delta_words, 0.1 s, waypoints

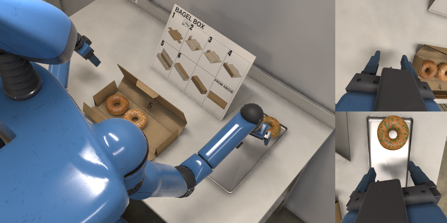R 326 1281 822, 23 94 25, 85 -7 -52, 94. L -313 1248 1180, 30 92 23, 72 -6 -69, 60. Base. Camera 1356, 0 81 59, 100 0 0

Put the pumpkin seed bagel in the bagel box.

R right 28 down 6 away 23 tipaway 2 cw 6 tipleft 1 L right 1 tipaway 0 B500500500
